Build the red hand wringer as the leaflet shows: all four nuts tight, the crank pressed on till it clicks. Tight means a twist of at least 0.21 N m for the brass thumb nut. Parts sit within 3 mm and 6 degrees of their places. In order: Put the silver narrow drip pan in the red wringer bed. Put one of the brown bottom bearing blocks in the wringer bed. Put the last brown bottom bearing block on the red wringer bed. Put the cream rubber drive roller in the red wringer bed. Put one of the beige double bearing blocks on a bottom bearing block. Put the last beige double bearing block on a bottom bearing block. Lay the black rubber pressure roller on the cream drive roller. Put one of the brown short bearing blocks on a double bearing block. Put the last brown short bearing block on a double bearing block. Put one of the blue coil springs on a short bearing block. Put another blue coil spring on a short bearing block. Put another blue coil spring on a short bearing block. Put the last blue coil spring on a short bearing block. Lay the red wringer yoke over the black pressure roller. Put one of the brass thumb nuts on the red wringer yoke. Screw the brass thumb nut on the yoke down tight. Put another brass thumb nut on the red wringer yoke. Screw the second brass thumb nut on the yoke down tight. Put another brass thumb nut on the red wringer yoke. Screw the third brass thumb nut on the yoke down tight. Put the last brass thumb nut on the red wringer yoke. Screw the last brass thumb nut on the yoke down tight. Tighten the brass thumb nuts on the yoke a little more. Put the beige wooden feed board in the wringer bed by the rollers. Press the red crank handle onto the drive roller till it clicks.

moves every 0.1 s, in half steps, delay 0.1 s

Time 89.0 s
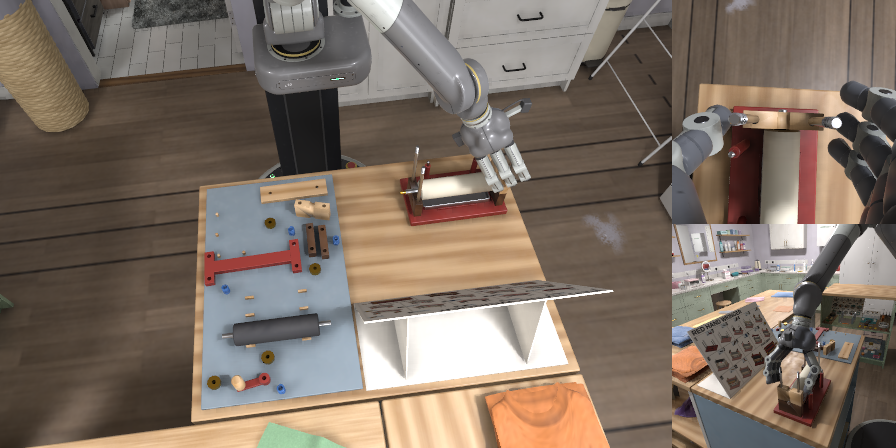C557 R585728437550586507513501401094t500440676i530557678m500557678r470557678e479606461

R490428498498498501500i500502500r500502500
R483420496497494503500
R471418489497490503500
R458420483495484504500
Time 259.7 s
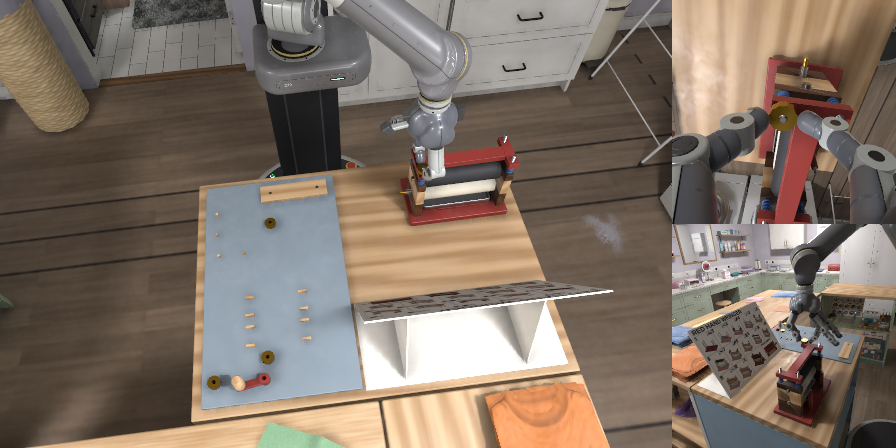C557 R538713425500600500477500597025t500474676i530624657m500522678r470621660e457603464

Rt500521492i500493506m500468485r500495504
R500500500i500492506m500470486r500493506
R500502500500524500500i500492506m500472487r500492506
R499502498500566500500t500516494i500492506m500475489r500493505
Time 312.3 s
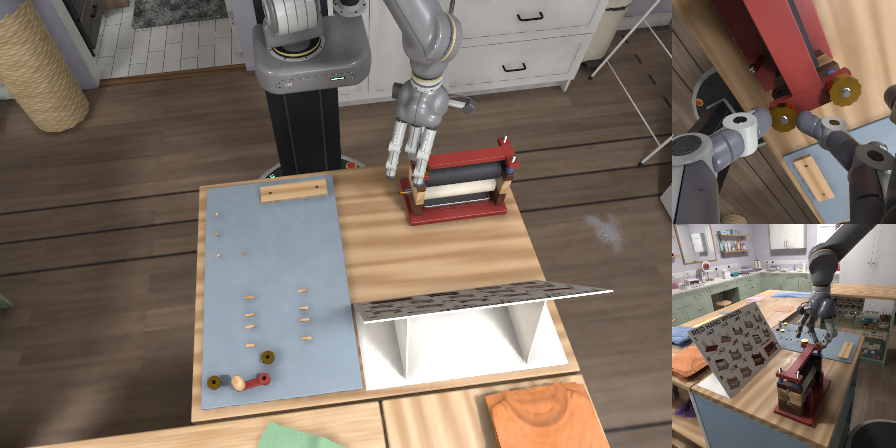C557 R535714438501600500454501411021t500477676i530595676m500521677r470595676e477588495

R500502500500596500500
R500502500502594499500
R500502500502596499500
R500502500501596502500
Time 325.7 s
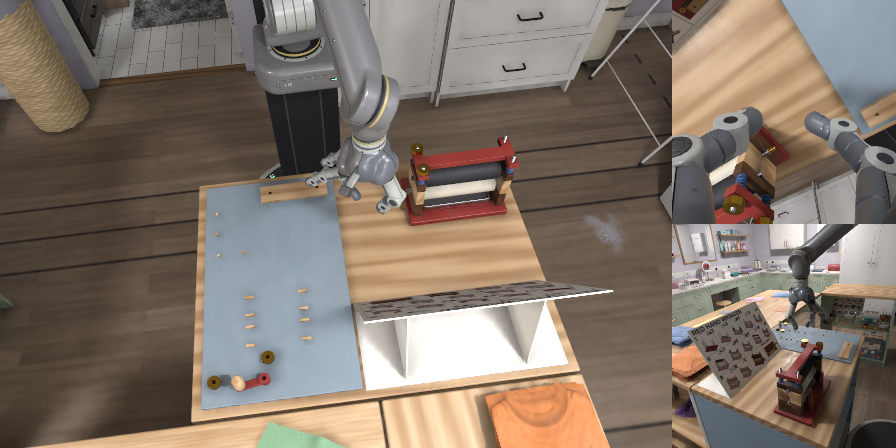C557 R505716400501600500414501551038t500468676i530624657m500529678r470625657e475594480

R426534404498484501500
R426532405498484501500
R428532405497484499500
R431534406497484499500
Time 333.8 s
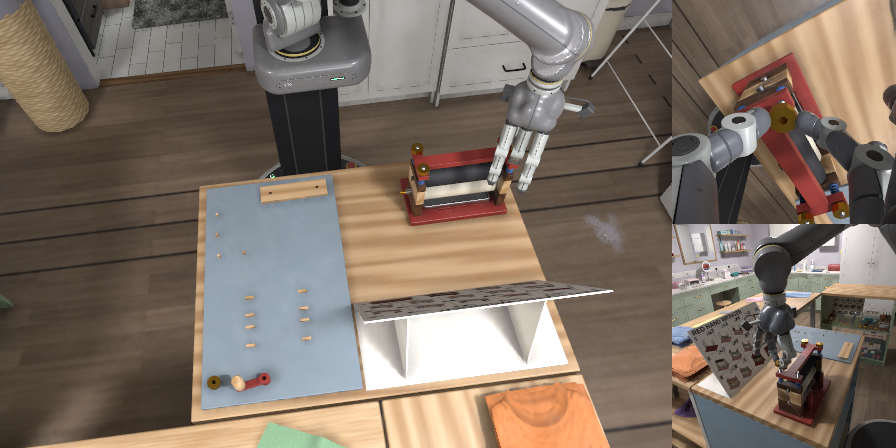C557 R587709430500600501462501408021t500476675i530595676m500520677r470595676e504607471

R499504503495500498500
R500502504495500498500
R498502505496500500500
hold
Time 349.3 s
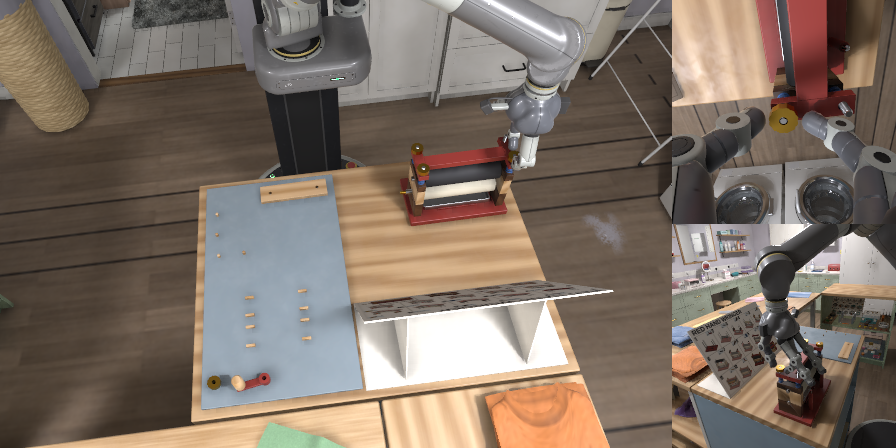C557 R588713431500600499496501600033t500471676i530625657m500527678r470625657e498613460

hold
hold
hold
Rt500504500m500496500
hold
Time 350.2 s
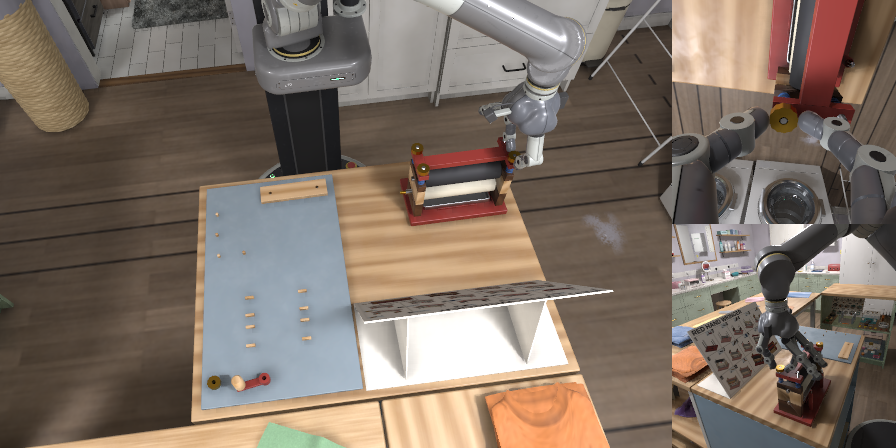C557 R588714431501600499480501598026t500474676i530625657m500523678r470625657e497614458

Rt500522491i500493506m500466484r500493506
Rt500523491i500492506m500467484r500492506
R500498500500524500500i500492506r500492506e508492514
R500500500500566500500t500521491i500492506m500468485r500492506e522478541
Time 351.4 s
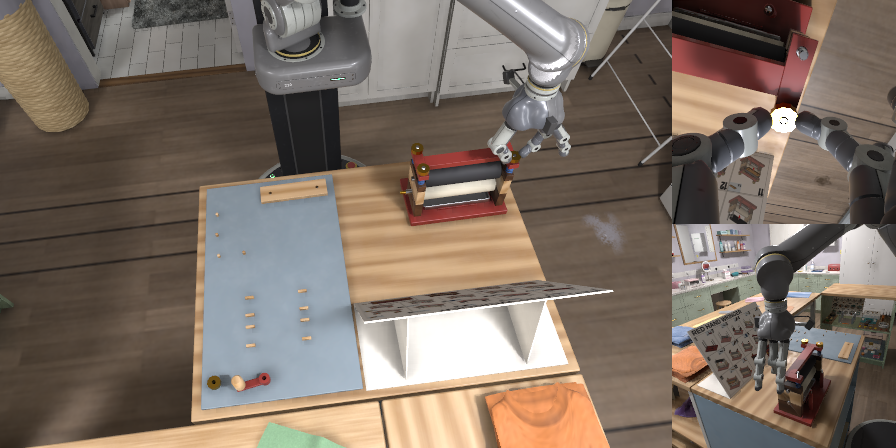C557 R588714430500600500597500524020t500477675i530598675m500521677r470599675e504609470

R502498499500602500500t500515495m500475490
R501498497500602500500m500476490
R499498498499602498500t500515495m500478491r500499500
R499500498499602498500t500514495m500479492r500499500
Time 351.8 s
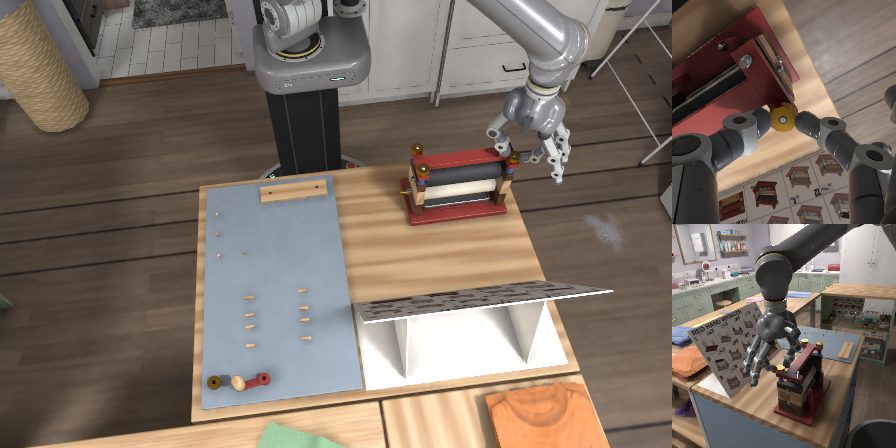C557 R588713430500600501585501447020t500476675i530595676m500520677r470598675e507608474

R497500499500602500500t500513496m500482493r500499500
R497500499500602500500t500512496r500498501
R497500499500602500500t500511496m500484494r500498501
R497500499500602500500
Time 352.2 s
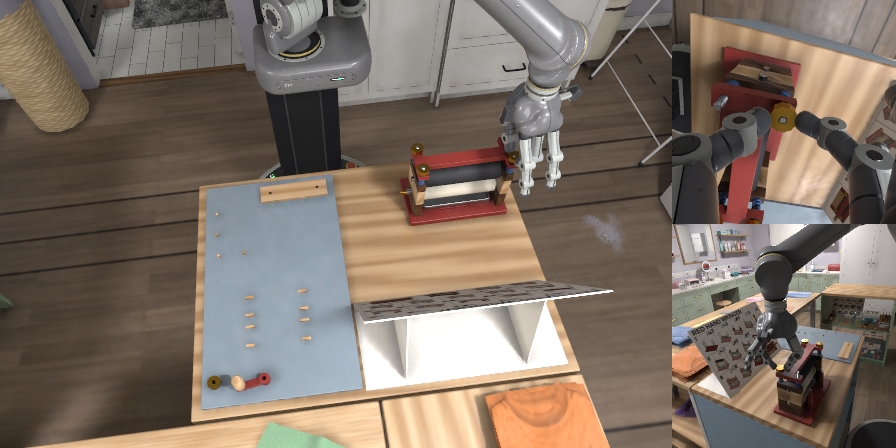C557 R587713430500600500521500402021t500476675i530595676m500520677r470596676e510607479

R499500498500602500500t500510496m500485494
R497500499500602500500
R497500499497602499500
R497500499498602501500t500512496m500484494
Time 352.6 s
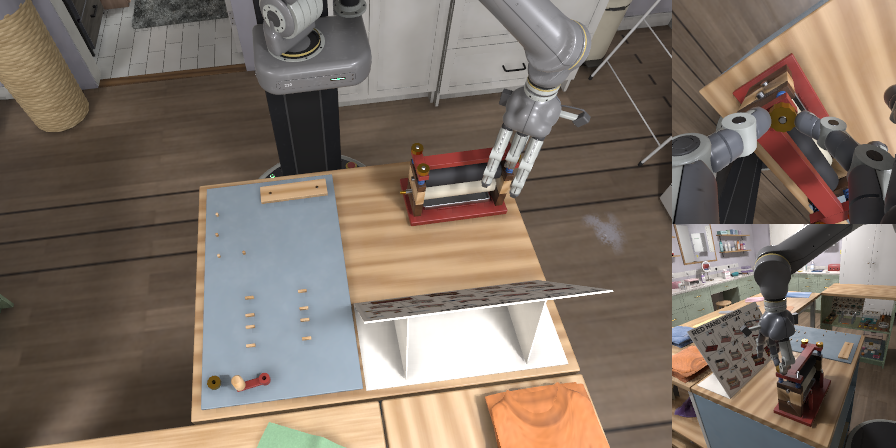C557 R587713430501600501445501417021t500476675i530595676m500520677r470595676e513606483

R497500499500602500500t500514495m500482493
R499500498500602500500m500481492
R499498498500602500500
R499500498500586500500
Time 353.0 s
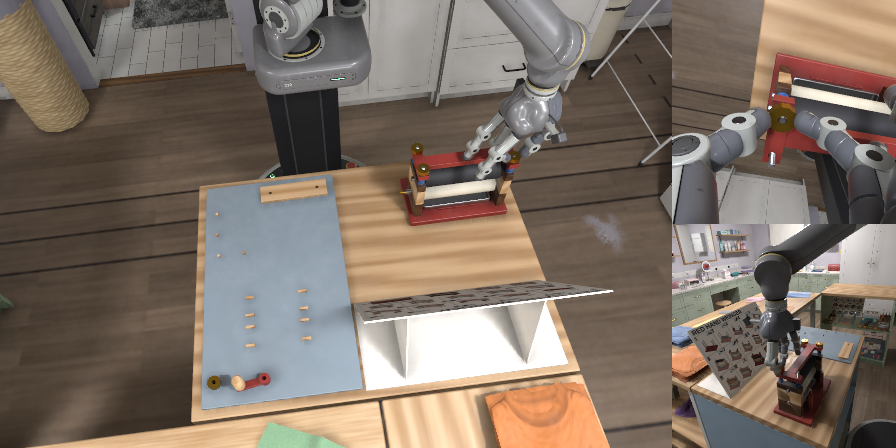C557 R587713431501600500402501481021t500476675i530595676m500520677r470595676e516606488

R499500498498546501500
hold
hold
Rt500511496m500485494
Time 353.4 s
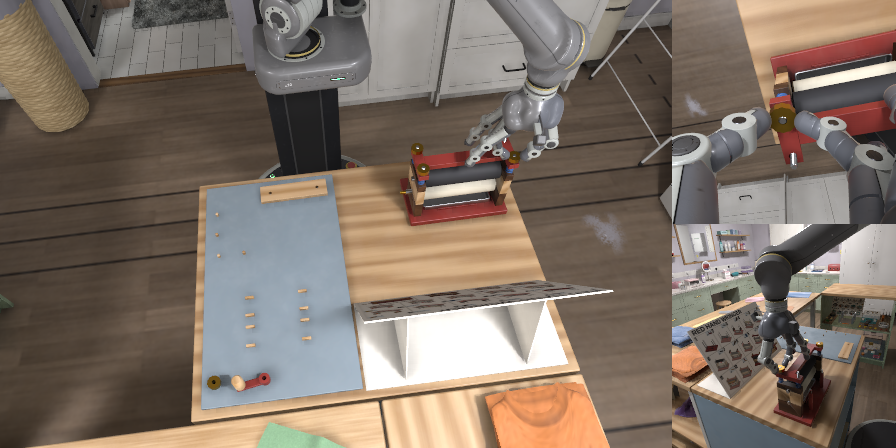C557 R587713431501600499401501512021t500476675i530595676m500520677r470595676e518606490

R500500500t500505499m500493498
R500500500500498500500t500499500m500501500
Rt500498500m500501500
Rt500497500m500502500
Rt500497500m500503500
Rt500497500
Rt500499500i500507497m500503500r500507497
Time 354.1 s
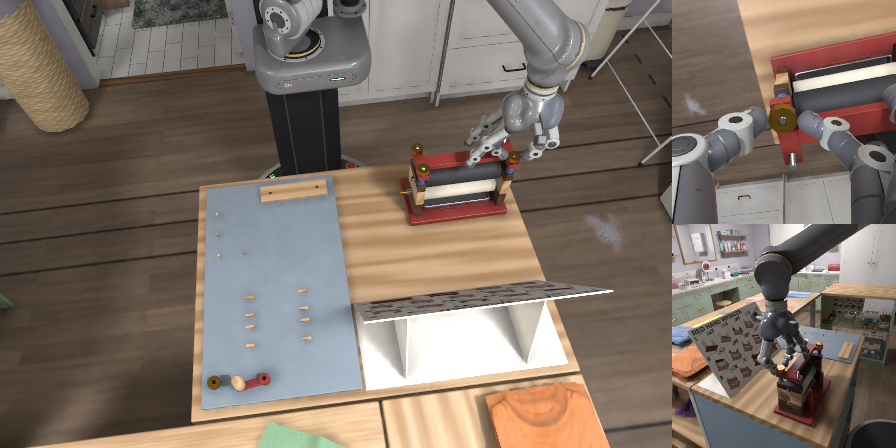C557 R587713431501600499401501512028t500473676i530595676m500524678r470595676e518606490

Rt500499500i500518490m500503500r500517491
Rt500499500i500520488r500517490
R500498500500496500500i500518488r500514490
R500498500500464500500i500513491r500512491
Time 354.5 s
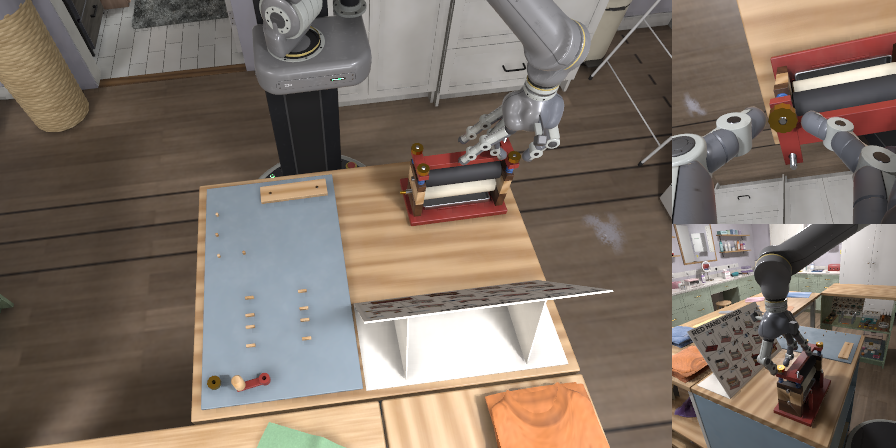C557 R587713431501600499401501511032t500471676i530613666m500527678r470611668e518606490

R499500498500424500500i500508493r500512491
R499500498500402500500i500505496
R500498500500398500500
R500498500500398500500r500501499
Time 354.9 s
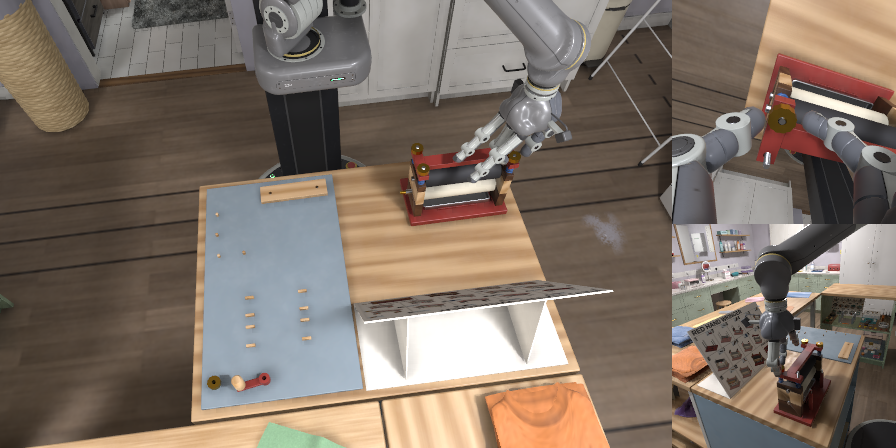C557 R587713430501600500412500453033t500471676i530624657m500527678r470623658e516606487

R500500500500398500500r500502498
R500500500500398500500
R500500500500398500500
R500500500500398500500r500503497
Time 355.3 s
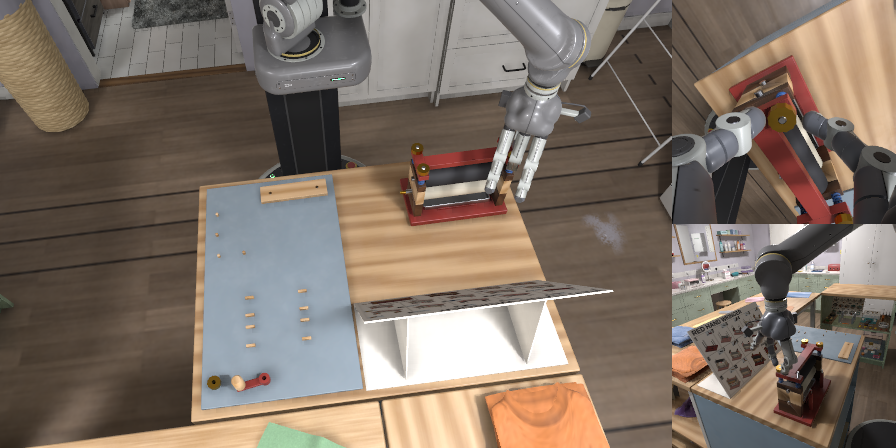C557 R587713430501600500472500404033t500471676i530625657m500527678r470623659e513606483

R500500500501398502500
R500500500501398502500
R500500500500400500500
R499500498500398500500
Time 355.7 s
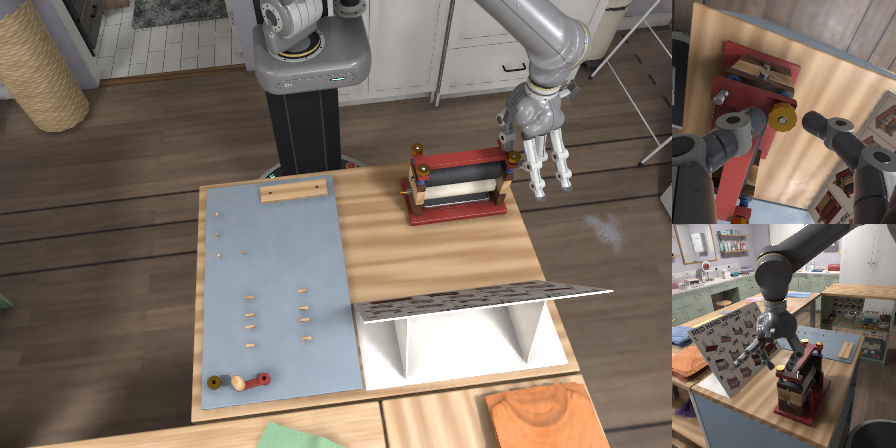C557 R588713430500600500549500413033t500471676i530624657m500527678r470622659e510607479

R500500500500398500500
R500500500500398500500
R500500500500398500500
R501500502500398500500
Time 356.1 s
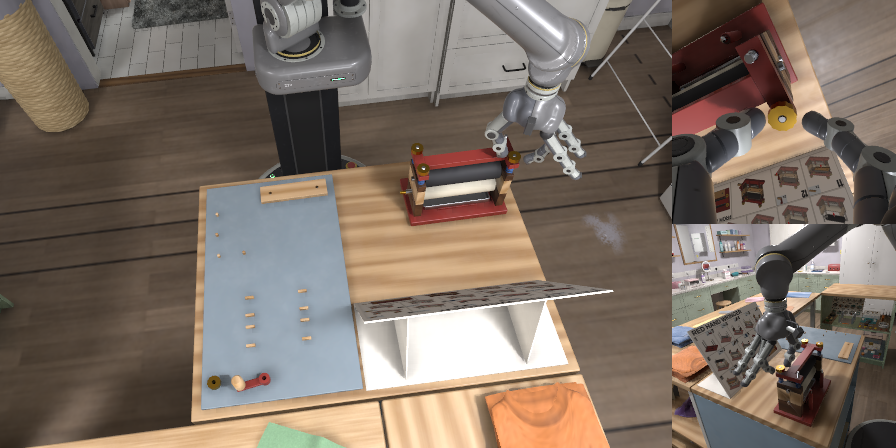C557 R588713430500600500597500475033t500471676i530624657m500527678r470622659e507607474

R499500503500400500500
R499500503500400500500
R498500501498398501500
R498500501498398501500
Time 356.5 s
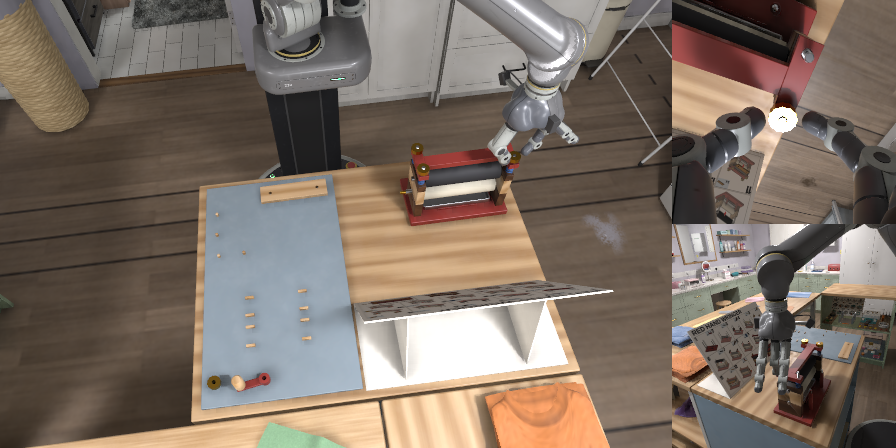C557 R588713430500600500586500551033t500471676i530624657m500527678r470622659e504608470

R500500500501398502500
R499500498501398502500
R500500500500400500500
R498500501500400500500e484510474
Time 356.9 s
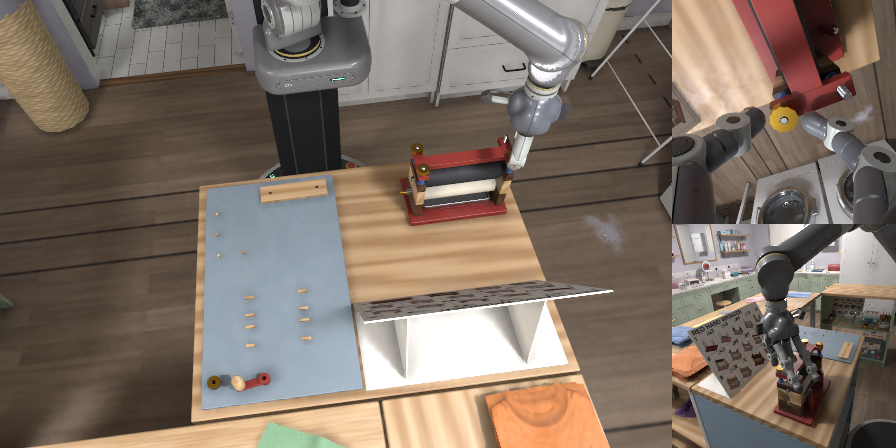C557 R588713431500600500523501597033t500471676i530624657m500527678r470622659e501610466

R498500501500426500500e484512474
R500500500500468500500
hold
hold
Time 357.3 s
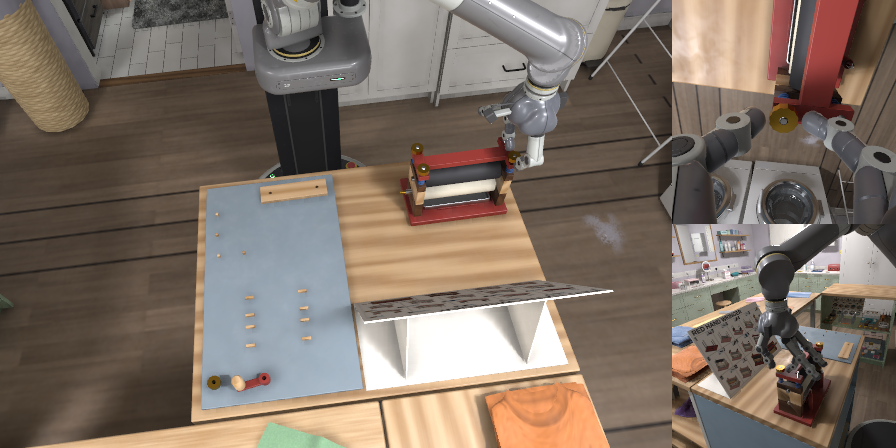C557 R588713431500600499479501598033t500471676i530624657m500527678r470622659e499612461

Rr500502498
Rt500504500m500496500
R499500498
Rt500504500m500496500
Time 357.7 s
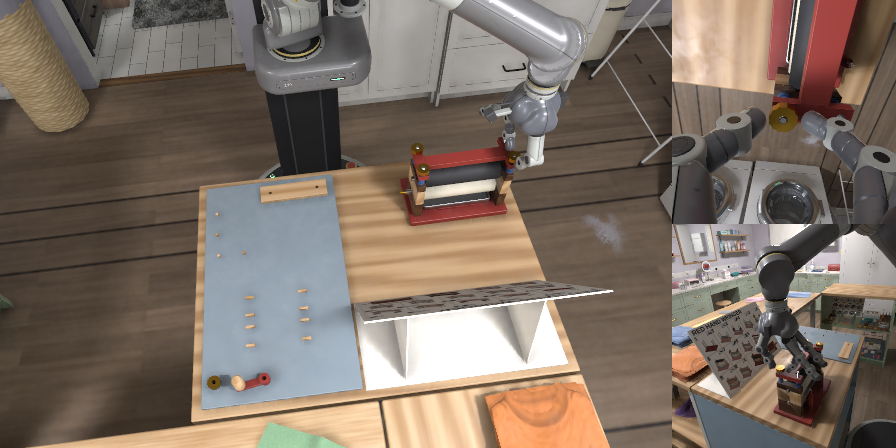C557 R588713431500600499480501598030t500472676i530624657m500525678r470622660e499612461

Rt500500501m500499500
Rt500506498i500499501m500490497r500502498
Rt500515495i500495504m500477491r500499501
Rt500523491i500492507m500466484r500495504
Ri500492506m500468485r500493506
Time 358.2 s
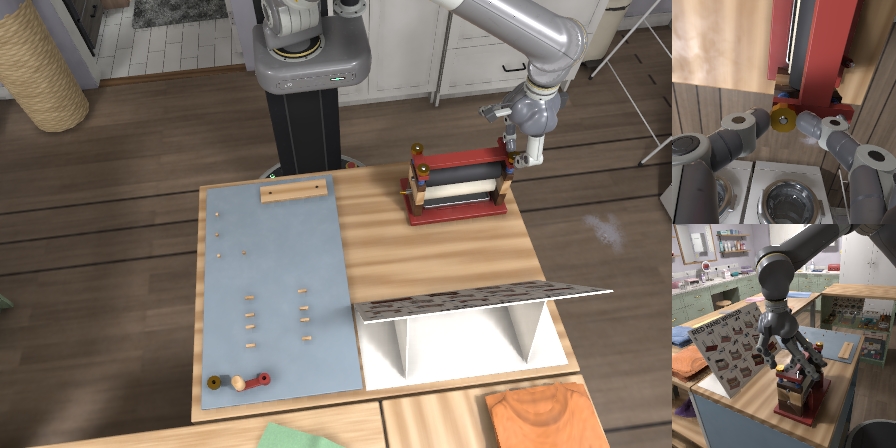C557 R588713431500600499480501598021t500476675i530623659m500521677r470620661e499612461

R498500501500526500500t500520492i500492506m500470486r500492506e507490517
R499500503500568500500t500517493i500492506m500473488r500493505
R501500502500594500500t500515494i500492505m500476490r500495503
R501502502500600500500t500514495i500492505m500478491r500499501
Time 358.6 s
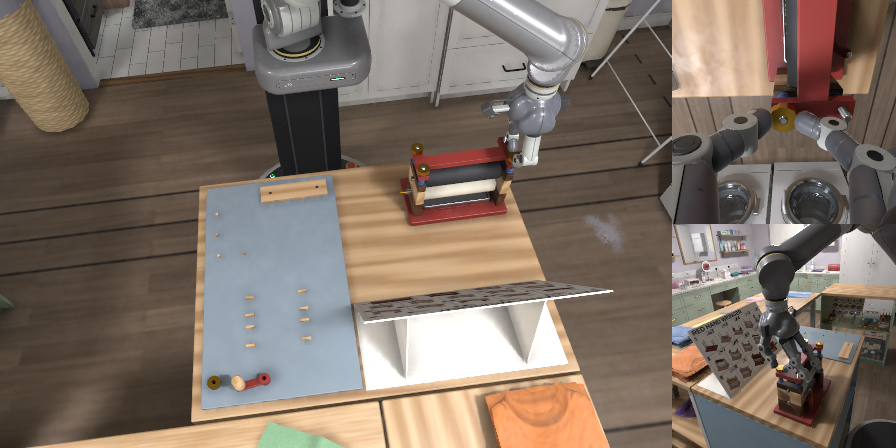C557 R588713431500600499504501600019t500477675i530613667m500520677r470610669e500611464

R501500502500602500500t500513495i500493504m500480492r500501499
R502500504500602500500i500493504
R501502502502602499500t500512496i500493503m500481493
R501502502501602497500i500495503
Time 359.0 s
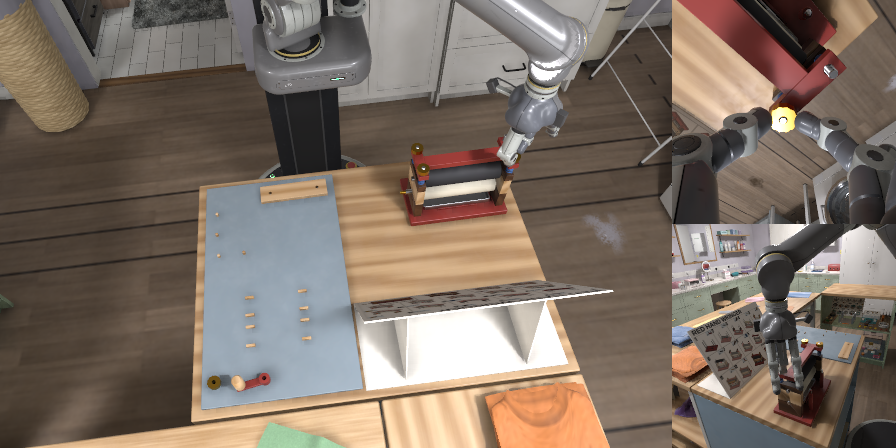C557 R588713431499600499580501559020t500477675i530602673m500520677r470603673e504608470

R501502502500602500500i500495502
R501500502500602500500
R501502502500602500500
R501502502500602500500t500512496i500498501m500482493
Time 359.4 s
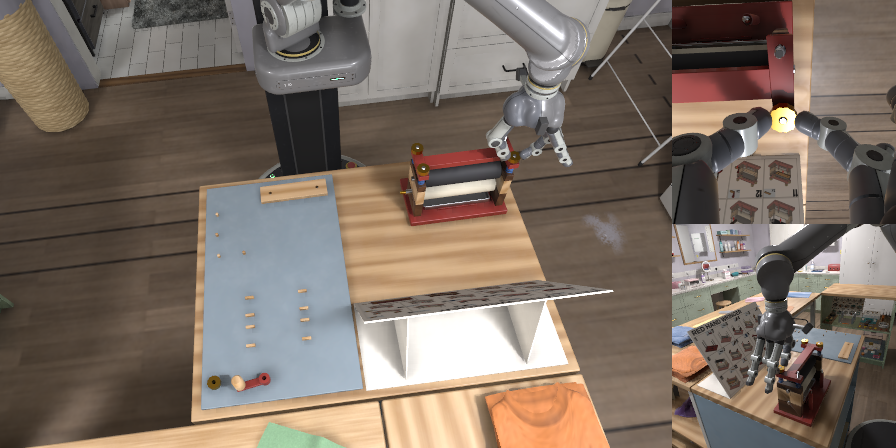C557 R588713430500600500600500494020t500477675i530596676m500520677r470603674e506607473

R500502500502602499500t500511496m500483494
R500502500501602497500
R500502500499602498500m500484494
R501502502500602500500
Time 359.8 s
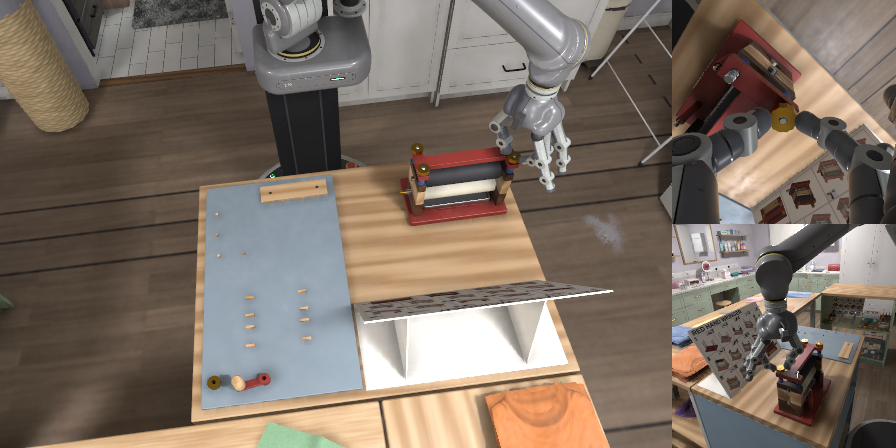C557 R588713430500600500565500424020t500477675i530595676m500520677r470603674e509607478

R500502500500602500500t500510497
R498502501500602500500
R497502499500602500500
R497502499500602500500
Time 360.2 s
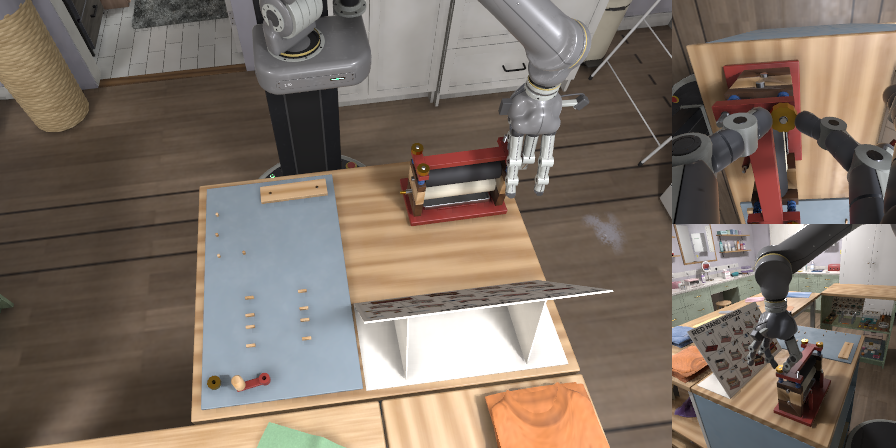C557 R587713430500600500491500400020t500477675i530595677m500520677r470603674e512606482

R497502499500602500500
R498502501500602500500
R498502501500602500500
R498502501500602500500
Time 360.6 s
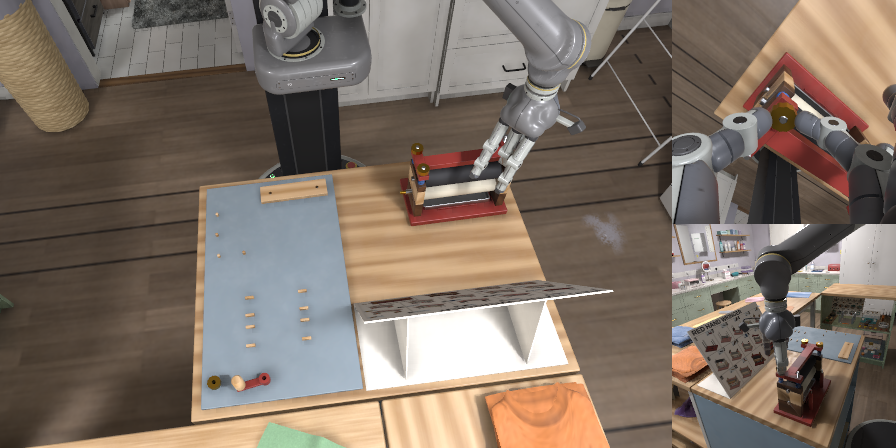C557 R587713430501600500423501437020t500477675i530595677m500520677r470603674e516606486

R498502501500602500500m500485495
R498502501500586500500
R498502501500546500500
Rt500509497m500486495
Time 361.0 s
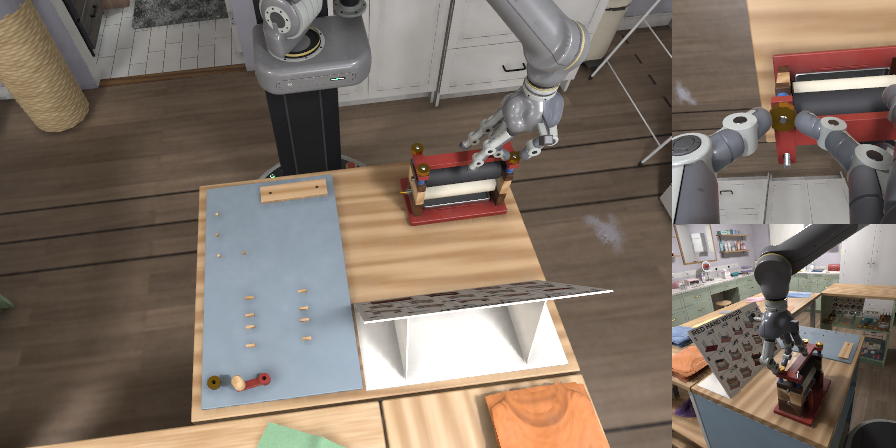C557 R587713431501600500400501506020t500477675i530595677m500520677r470603674e518606491

hold
Rm500487495
R501502502t500505498m500492497r500503498
Rt500501500m500499500r500501500
Rt500499500m500501500
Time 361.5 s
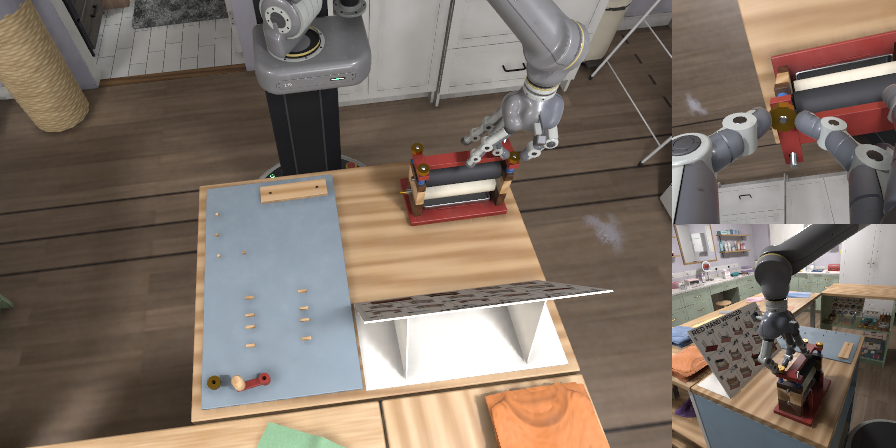C557 R587713431501600500401501512021t500476675i530594677m500521677r470602674e519606491

Rt500497500m500502500
Rt500496500m500503500r500501500
Rt500496500m500503500
Ri500506497m500503500r500503498
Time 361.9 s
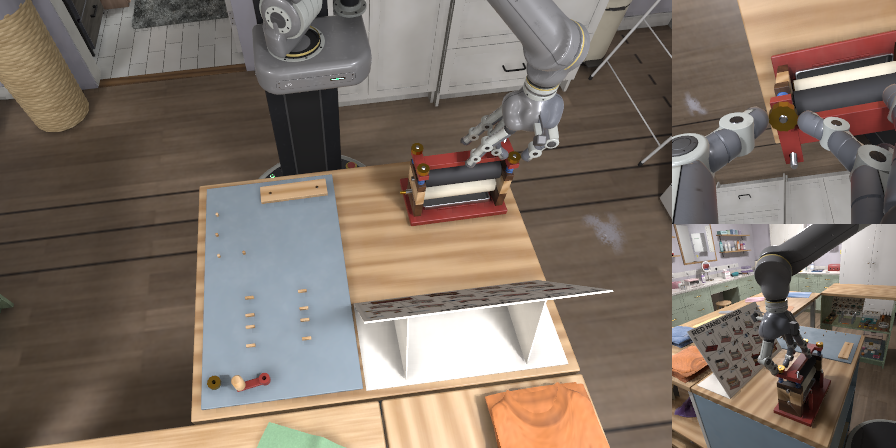C557 R587714431501600500401501512027t500473676i530594677m500524678r470604673e519606491

Ri500516491m500503500r500509494
R499500498500484500500t500499500i500517491r500511493
R499500498498442501500i500516490r500516488
R499500498498410501500i500515489r500510493
